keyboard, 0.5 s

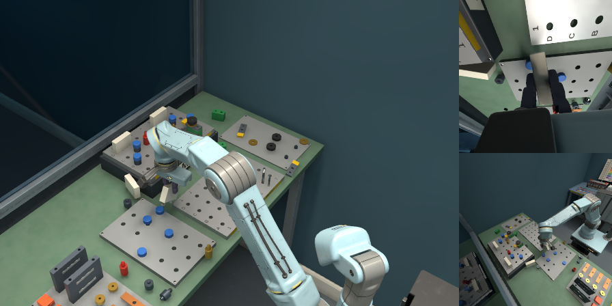R -148 1093 1095, 2 100 2, 87 0 -50, 19. Base. Camera 2070, 2 66 75, 100 -4 0

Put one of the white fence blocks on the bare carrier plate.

> d57 f29 w35 i22 e4 l15 x10
